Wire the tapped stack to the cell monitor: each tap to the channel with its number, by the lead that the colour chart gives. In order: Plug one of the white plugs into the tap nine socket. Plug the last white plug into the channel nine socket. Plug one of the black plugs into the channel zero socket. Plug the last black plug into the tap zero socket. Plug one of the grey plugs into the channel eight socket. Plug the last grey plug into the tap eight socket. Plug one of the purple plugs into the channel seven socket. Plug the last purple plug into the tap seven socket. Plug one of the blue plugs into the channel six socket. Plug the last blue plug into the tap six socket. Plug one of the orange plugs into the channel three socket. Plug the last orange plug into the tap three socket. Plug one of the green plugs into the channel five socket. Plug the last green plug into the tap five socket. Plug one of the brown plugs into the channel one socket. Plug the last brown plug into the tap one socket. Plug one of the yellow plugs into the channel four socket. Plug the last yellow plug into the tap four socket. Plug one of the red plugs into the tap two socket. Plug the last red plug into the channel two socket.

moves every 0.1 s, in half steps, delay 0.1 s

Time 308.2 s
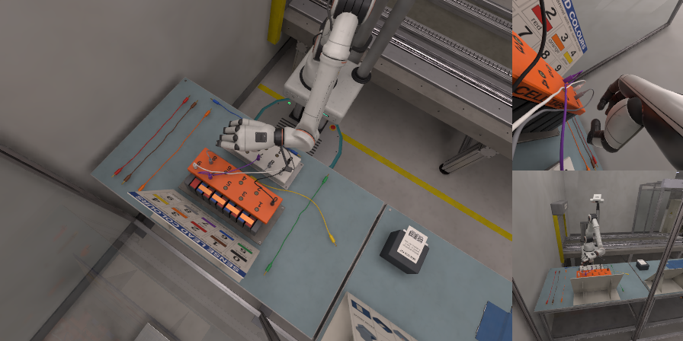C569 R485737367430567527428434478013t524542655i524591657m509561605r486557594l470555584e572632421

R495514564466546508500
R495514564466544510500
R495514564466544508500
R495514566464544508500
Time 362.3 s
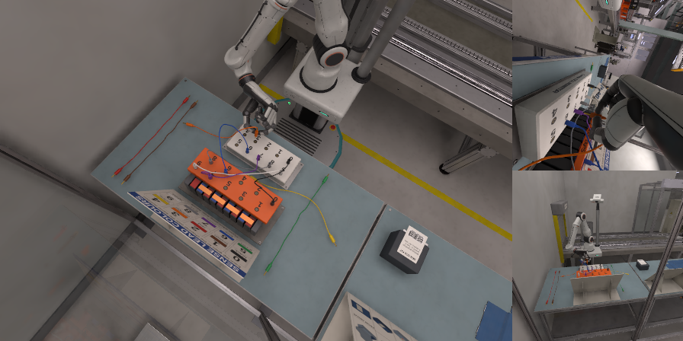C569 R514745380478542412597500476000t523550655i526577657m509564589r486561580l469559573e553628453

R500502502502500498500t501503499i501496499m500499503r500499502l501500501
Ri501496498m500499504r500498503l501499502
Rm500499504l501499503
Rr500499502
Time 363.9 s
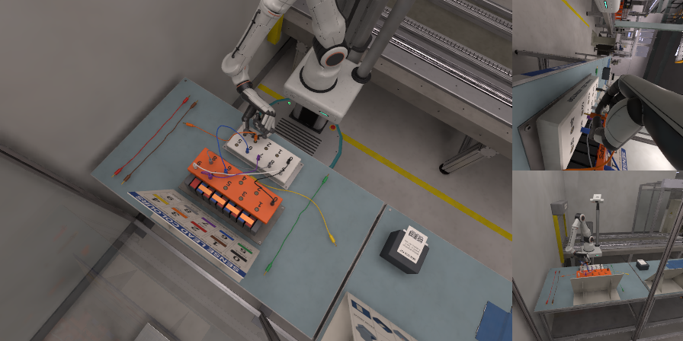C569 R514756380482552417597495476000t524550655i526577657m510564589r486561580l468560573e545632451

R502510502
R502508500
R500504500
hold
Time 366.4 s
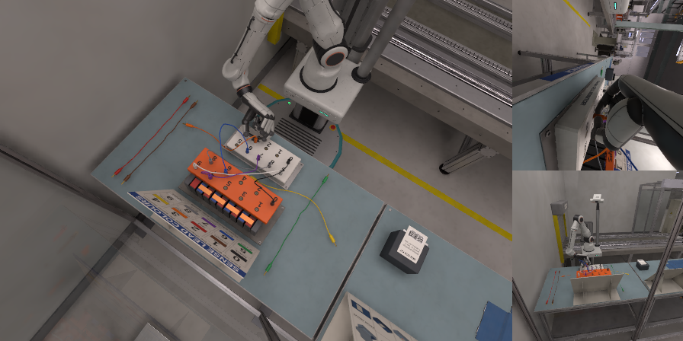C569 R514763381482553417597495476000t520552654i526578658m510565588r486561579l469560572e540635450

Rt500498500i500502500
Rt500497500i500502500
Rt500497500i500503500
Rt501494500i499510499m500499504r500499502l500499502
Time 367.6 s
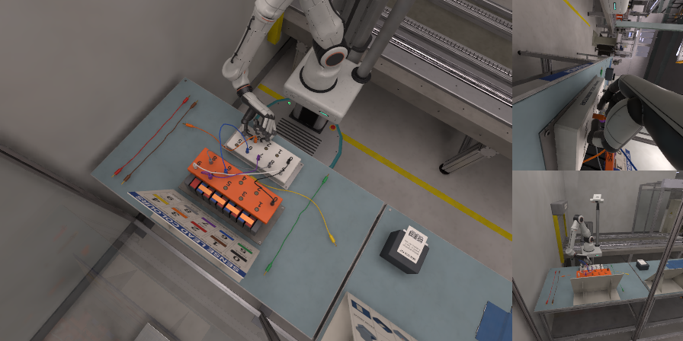C569 R514762381482552417597495476012t524543654i525591657m509561605r486559591l470556584e540635450

Rr500499502
R502500500r500499502
R502500500
Rr500499501
hold
R502496504
R502492510
R504488520
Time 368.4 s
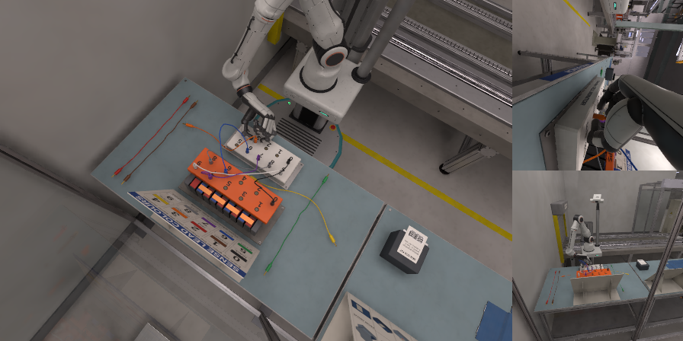C569 R514762381482552417597495476012t524543654i525591657m509561605r486557594l470556585e540635450

R504484530
R500470530496508496500
R492454520492520492500
R476448492486530488500
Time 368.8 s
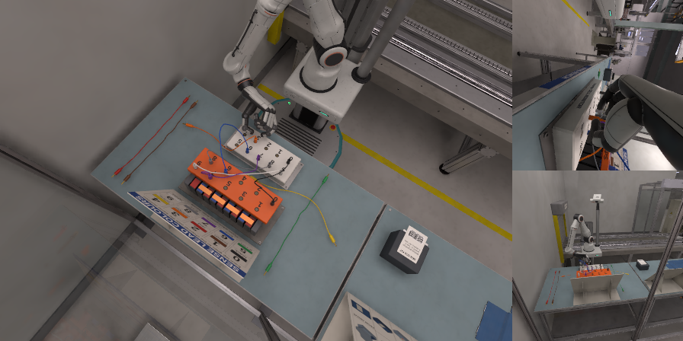C569 R514758386480552417596494474012t524543654i525591657m509561605r486557594l470556585e543633453

R451450455482540486500
R427454431478548484500
R415456429476550484500
R409458439476548486500
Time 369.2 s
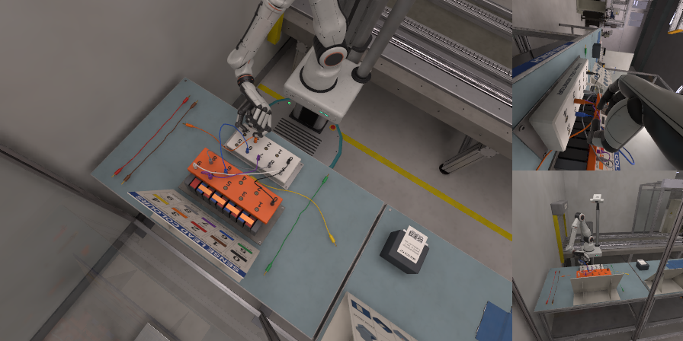C569 R503747379462546419584480449012t524543654i525591657m509561605r486557594l470556585e548630454

R403458447474548486500
R401458455474550486500
R400458465474550486500
R404460477472548486500
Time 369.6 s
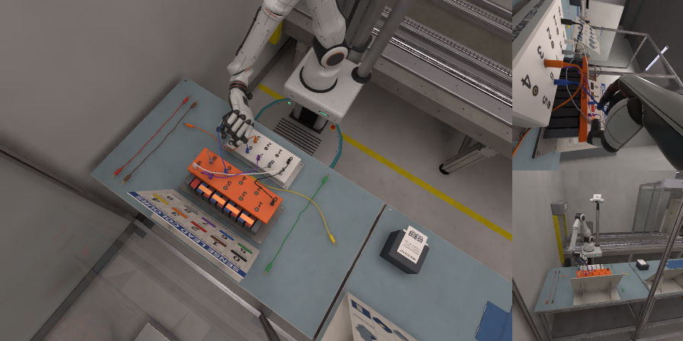C569 R479737367438539432554458427012t524543654i525591657m509561605r486557594l470556585e546632448

R404460485472548486500
R408464493472548486500
R410464501470548486500m500501500
R404458513468550486500i499500500
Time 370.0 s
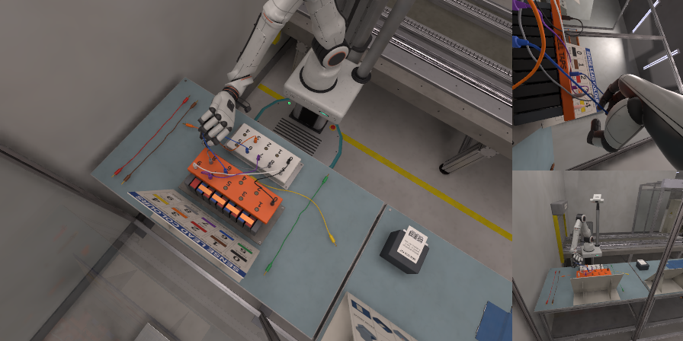C569 R461730364424537446526441423012t524543654i525591657m509561605r486557594l470556585e546633444

R394450527466550486500m500500502
R385446540464550482500i496504501
R498500506500498500500i495507503m499500506 B500500500
R538524485512478500500i499501501
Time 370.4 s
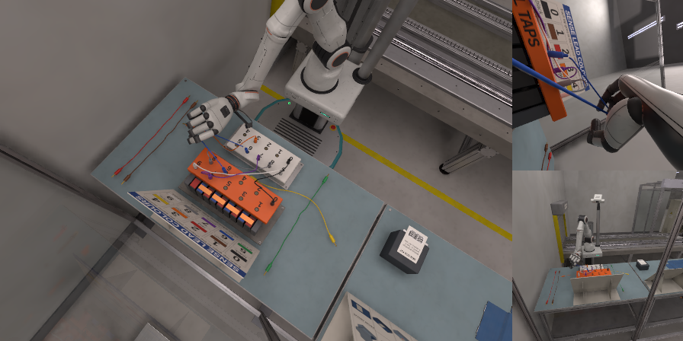C569 R447725368411532469496425434011t524543654i525589656m510560600r486557594l470556585e545635437

R528516494m500501500l500499500
hold
Rt500501500
hold
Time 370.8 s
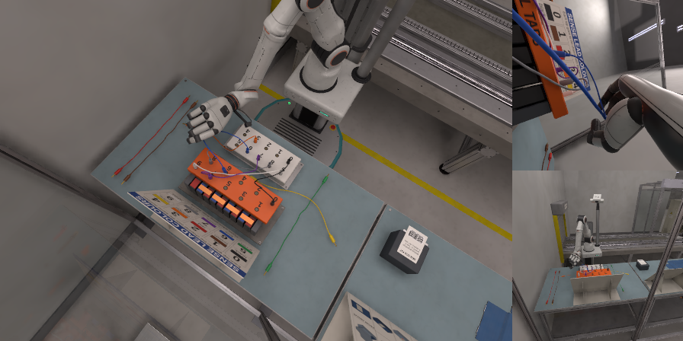C569 R452728366413533462503429430013t524543654i524591657m509562606r486557594l470555585e544635438

R500496504t500499500
R496490508500502500500t500499500
R492482514498504502500
R490476518498504504500
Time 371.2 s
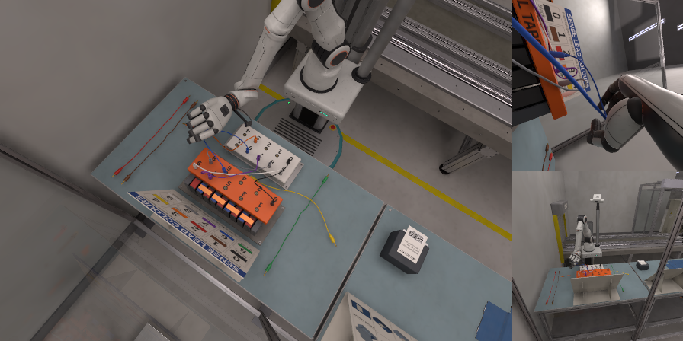C569 R451727366414534463502428430013t524543654i524591657m509562605r486557594l470555585e545634438

R486468524498504506500
R480454532498508508500
R475440538498514510500
R484418536502522516500
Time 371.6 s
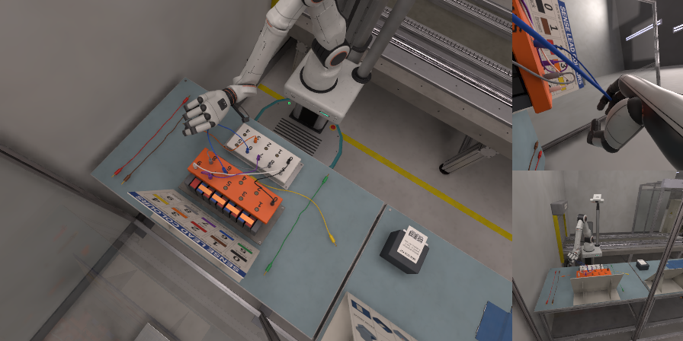C569 R448720371411530466503428431013t524543654i524591657m509562605r486557594l470555585e548632441

R502412522510528518500
R530426492516530514500
R554450467520528508500
R569468449522522504500
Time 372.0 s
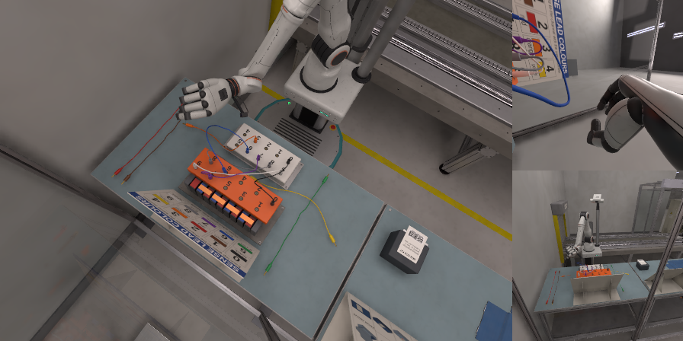C569 R447703376404521484497432427013t524542654i524591657m509562605r486557594l470555585e562626446

R573476443522518500500
R573482441522514494500
R573486441520508490500
R573490439520504488500
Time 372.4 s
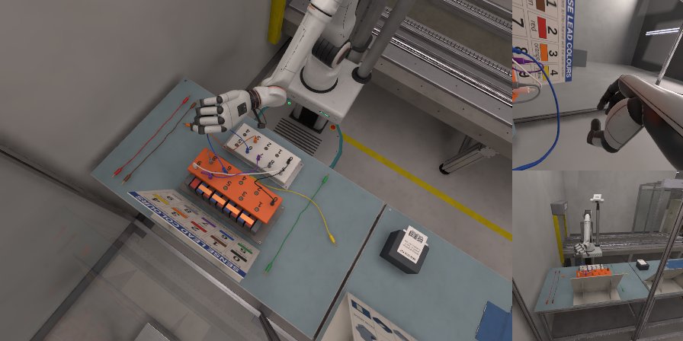C569 R464698363403523503484446417013t524542654i524591657m509562605r486557594l470555585e577623449

R573494437520502484500
R573498437520500480500
R573504437520496476500
R571516439522492474500
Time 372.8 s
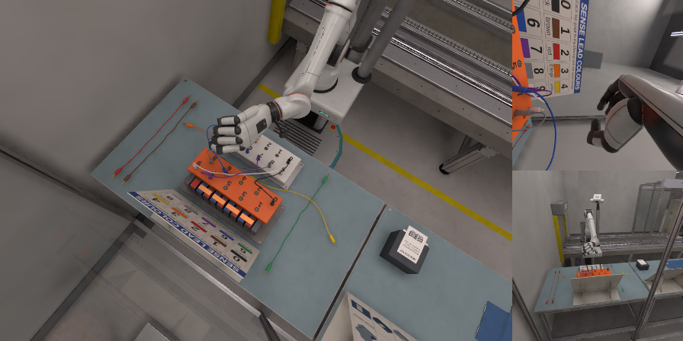C569 R480698349407534510476462411013t524542654i524591657m509562605r486557594l470555585e581623451

R565534443524492474500
R547566453524492474500
R528590466524494478500
R506590486520496486500
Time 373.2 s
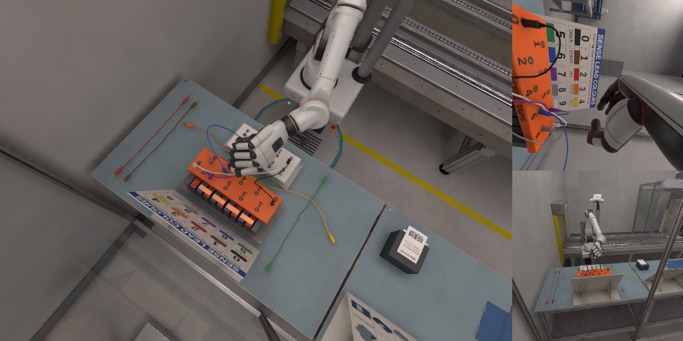C569 R492707339413548513476481405013t524542654i524591657m509562605r486557594l470555585e581623447

R496572498514498492500
R492548504508500494500
R494526504
R498510504500500498500
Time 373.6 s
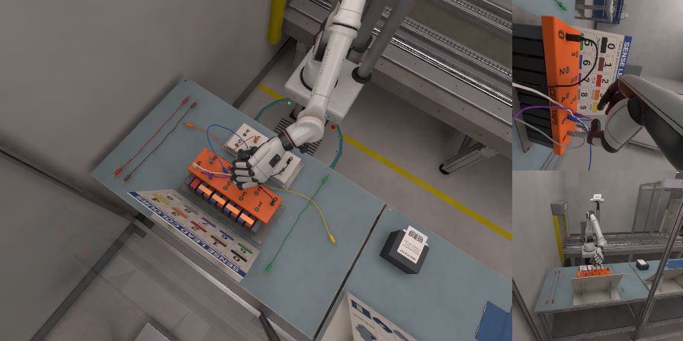C569 R493723336417552518475495403013t524542654i524591657m509562605r486557594l470555585e578625437

hold
R500498502500500500500
hold
hold
hold
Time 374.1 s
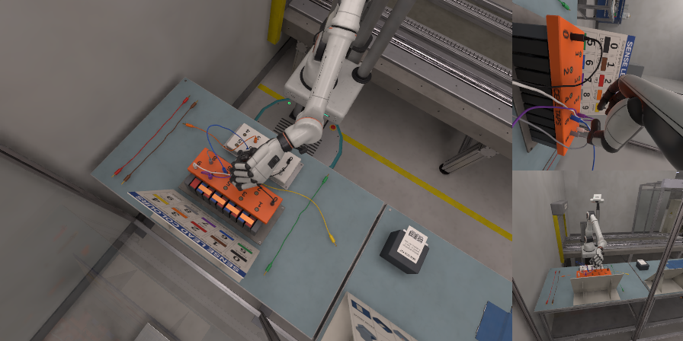C569 R493725337417552519475495403013t524542654i524591657m509562605r486557594l470555585e577626436

hold
hold
R498498504
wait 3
R498502502
R496508504498500498500
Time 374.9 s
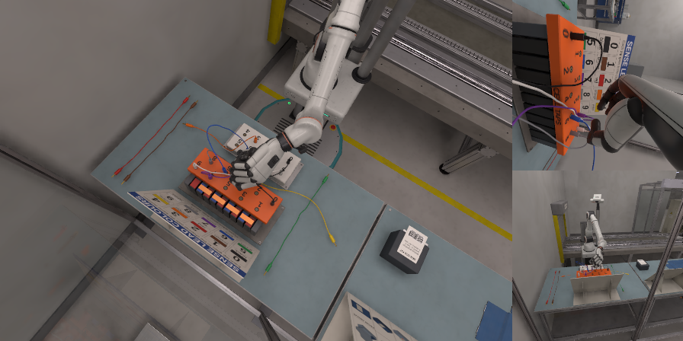C569 R492725337417552519475495403013t524542654i524591657m509562605r486557594l470555585e577626436

R492516508496500496500
R486524510494500494500
R482532510494500492500
R480536510492500490500
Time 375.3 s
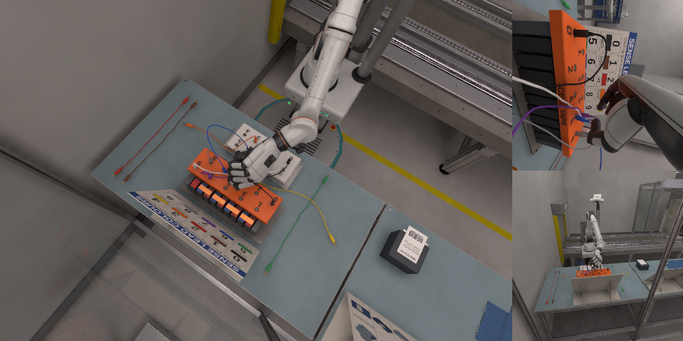C569 R490730338419556517475493403013t524542654i524591657m509562605r486557594l470555585e576626435

R478532510490500490500
R480528510490500490500
R484520508494500492500
R486514506
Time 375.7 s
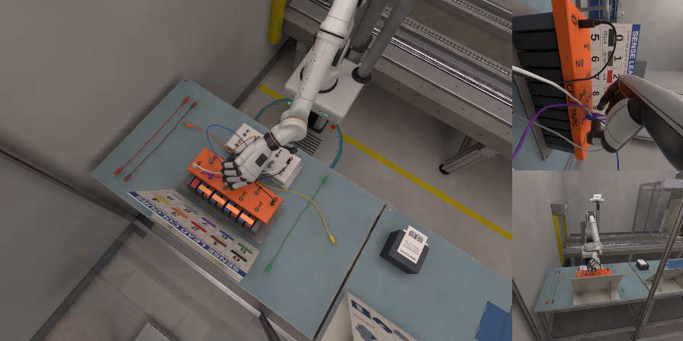C569 R486737339423562514474489404013t524542654i524591657m509562605r486557594l470555585e573627433

R488508504498500500500
R490506504
R494504504
hold
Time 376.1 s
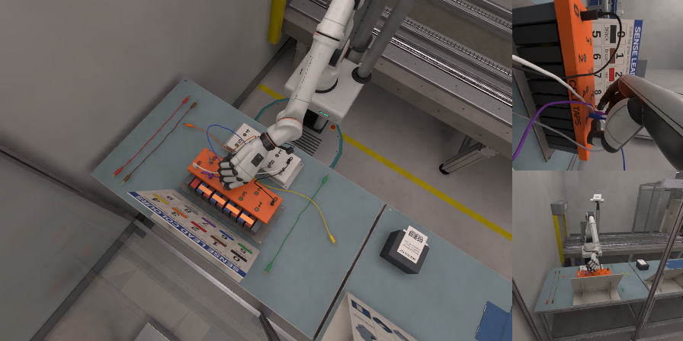C569 R483739340424563514474489404013t524542654i524591657m509562605r486557594l470555585e571628432

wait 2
R498498502i500499499
R496498504t501505499i501495498m500500498r500500499l501501499
Rt500502500i500497500m500499500r500500501l501500500
Rt500503499i500497499r500501500
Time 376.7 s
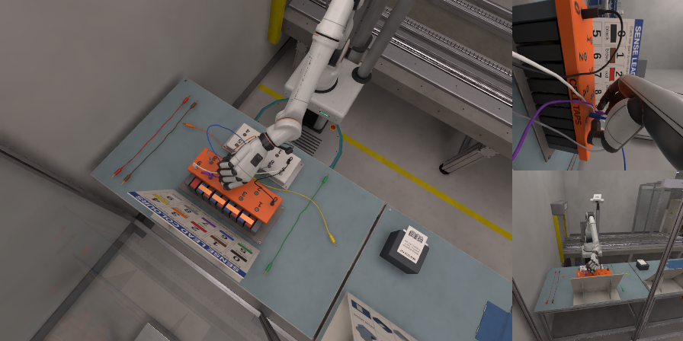C569 R483740340423563513474489404011t524543654i525589656m509562605r486557593l470555584e571628432

Rt500509497i501492497m500500497r500501497l500500497
Rt500499500i500499500m500501501r500501500l500501500
Rt500501500i500498500m500501497r500500497l500501498
Rt500502500i500497500m500500495r500500496l501501496
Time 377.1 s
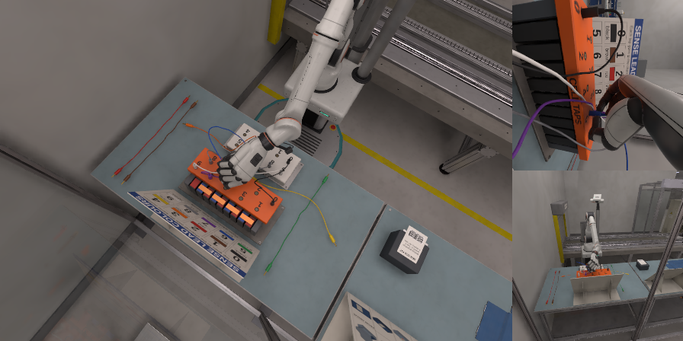C569 R483740340423563513474489404004t525548653i525584655m509562604r486558592l470556583e571628432

Rm500500495l501501496
Rt500500502i500500502m499500505r500499504l500499503
Rt500499501i500502501
Rt500502500i500499500m500500503r500500502l500499502
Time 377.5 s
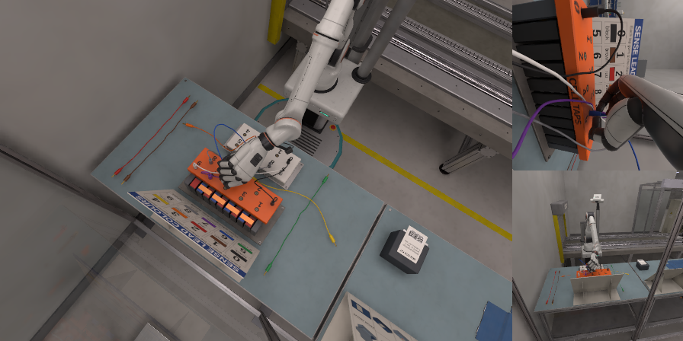C569 R483740340423563513474489404001t525550653i526582656m509562600r486557590l470556581e571628432

Rt501506498i501495498m500500495r500500496l501501496
Ri501494498m500500495l501501496
Rm500500495r500500496l501501496
Rt500505498i500495498m500500496r500500496l501501497
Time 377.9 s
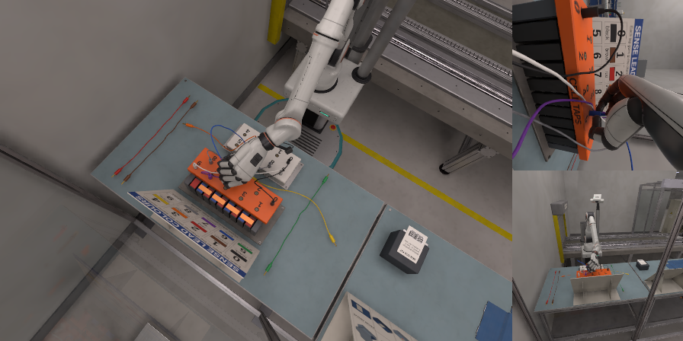C569 R483740340423563513474489404000t525551654i526581656m509562600r486557589l470556580e571628432

Rm500500496r500501496l501501497
Rm500500496r500501496l500501497
Rm500500496r500501496l500501497
Rm500500496r499501496l500501497
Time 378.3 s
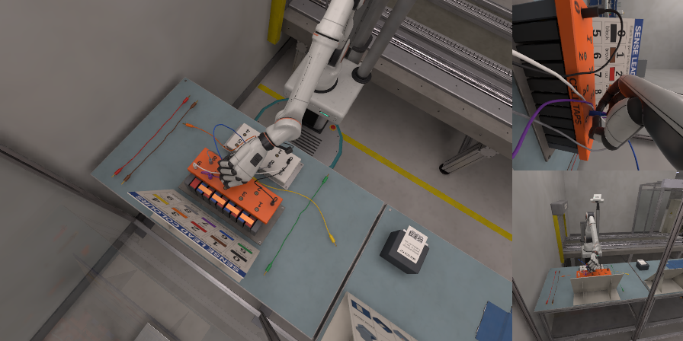C569 R483740340423563513474489404000t524552654i526581656m509562594r486558584l470558576e571628432

Rm500501497l500501497
Rm500501497r499502498
hold
R500496502m500502499r500502499l500500499
R500494502
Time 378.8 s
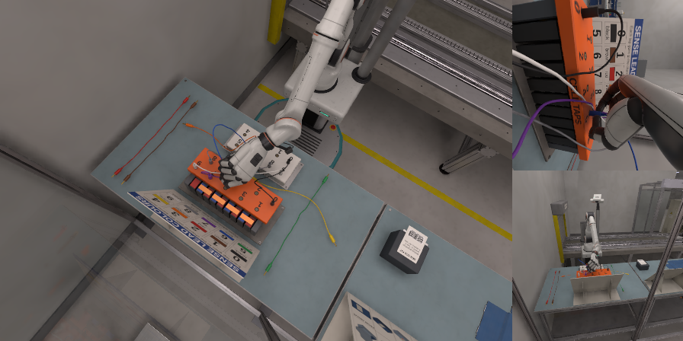C569 R483740340423563513474489404000t524552654i526581656m509563589r486559580l469559573e571628432

R500492502
hold
hold
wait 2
R500496502t501510496i502491496m500499501r500500501l501500501
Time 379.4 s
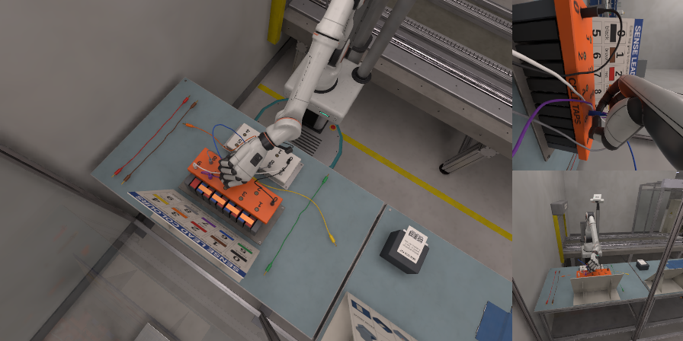C569 R483739340423563514474489404000t525551654i526581656m509564589r486560580l469559572e571628432

R500498502t501515493i503486493
R502500502t501517492i503485492r500501500
R502504502t501517492i502484492
R502506502m500500499r499501499
R502508502l500500499
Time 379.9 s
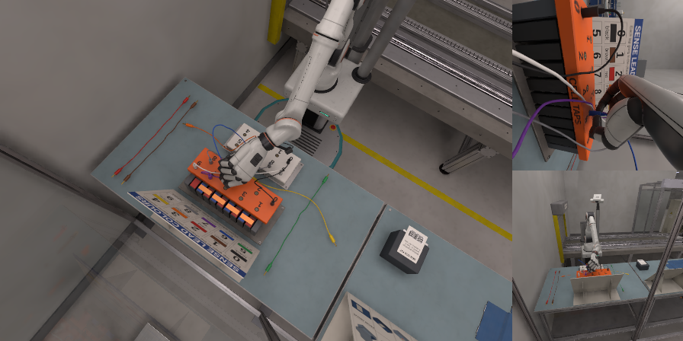C569 R483739340423563513474488404000t524552654i526580656m509563590r486561580l469559573e571628431

R500510502i503484491
R500512502
hold
hold
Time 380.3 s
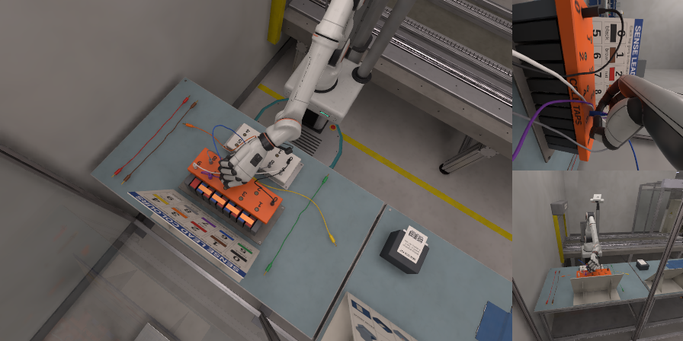C569 R483740340423563513474488404000t523553654i526580655m509563589r485561580l469559572e571628431

hold
R502504504t503514494i502488494m500501500r500500499
R502498504t503511495i502490495
R500496504t503510496i502491496
R500494502t502509497i502492497
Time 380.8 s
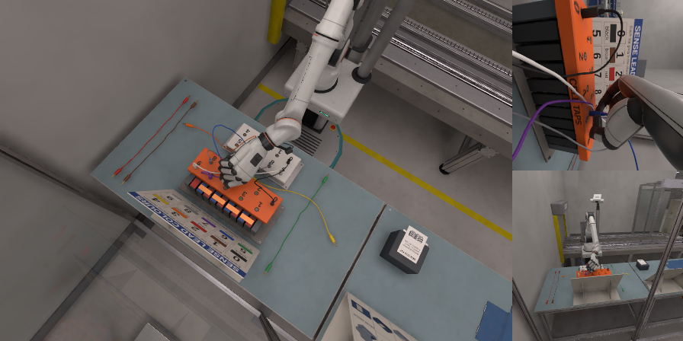C569 R483740340423563513474488404000t524552654i526580656m509564589r485561579l469559572e571628432

R500492502t501508497i501493497
R500492502t501508497
R500492502t501507497i501494497
Ri501494497
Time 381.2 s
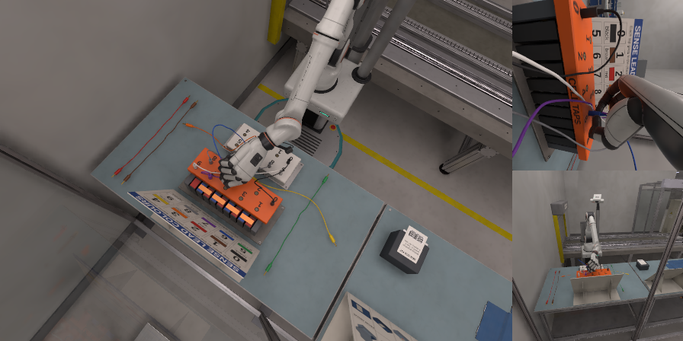C569 R483739340423563513474489404000t525552655i526580656m509564589r485561579l469559572e571628432

hold
Rt500507497
hold
Ri501495497
Rt500505497i501496498
Rt500502499i500499499
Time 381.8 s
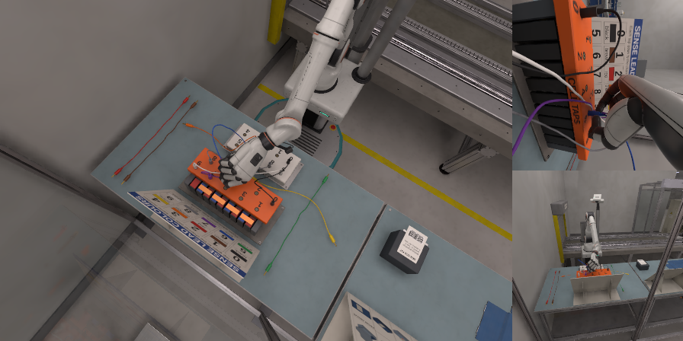C569 R483739340423563514474489404000t526551655i526580656m509564589r485561579l469559572e571628432

Rt500499500i500501500
Rt500499500i500501500
Rt500498500i500502500
Rt500498500i500502500
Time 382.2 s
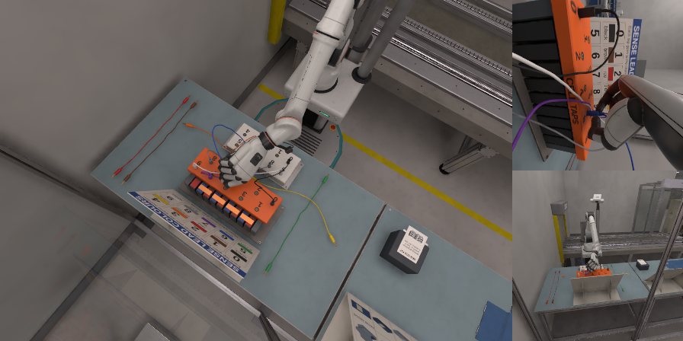C569 R483738340423563513474489404003t526549655i526582657m509564589r485561579l469559572e571627432

Rt499494500i499506500m500499502r500499502l500499502
Rt499493500i499508500m500499508
Rt499495500m500499508r500497508l500499506
Rm500500509r500498506l502496506
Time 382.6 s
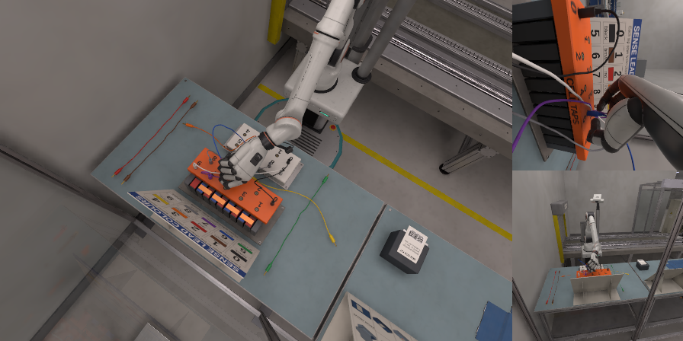C569 R483738340423563513474489404012t525543655i525589657m509563595r486560582l468558574e571627432

Rm500499508l502498508
Rm500499507r500500503l501499506
Rt500501499m500500503r500500503
Rm500500502r500500503l501500502
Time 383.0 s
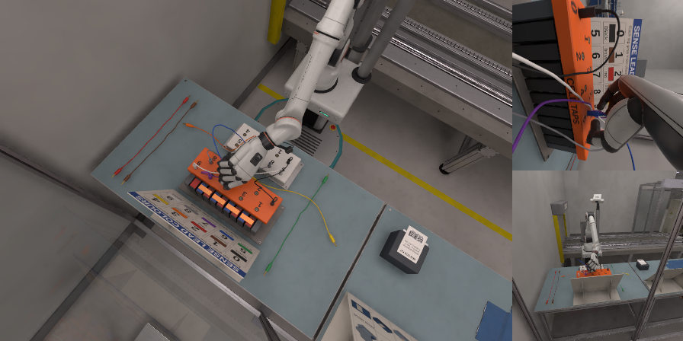C569 R483738340423563513474489404013t525542655i525591657m509562604r486558589l469555583e571627432

Rr500500503
R502500502r500500503l501500501
hold
Rr500499502
hold
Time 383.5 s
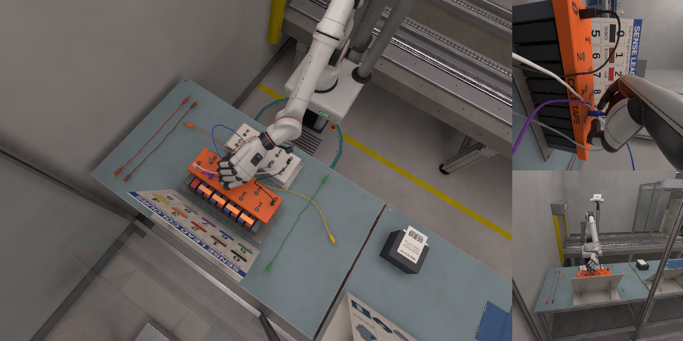C569 R483739340423563513474489404013t525543654i525591657m509562605r486557594l470555585e571627432

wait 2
R504496500512500516500
R506492498522498530500
R508488496516500524500
R506484498506500510500
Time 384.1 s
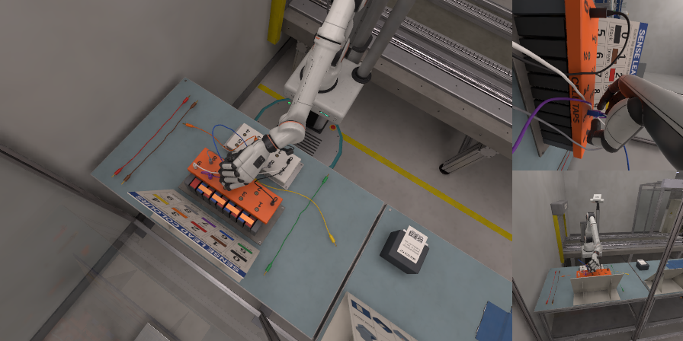C569 R483737340416551518476495403013t525543654i525591657m509562605r486557594l470555585e572629428

R504484502
R500488502
R500494502
hold
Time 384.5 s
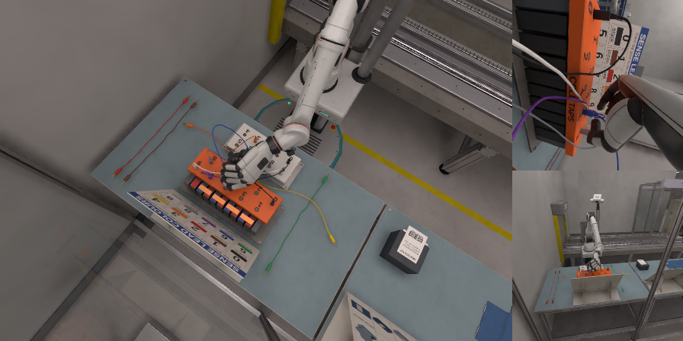C569 R484734339415549519476495403013t525543654i525591657m509562605r486557594l470555585e573628429

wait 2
Rt500502500i500497499
Rt500504500i501495500
Rt500504500
Ri500495500
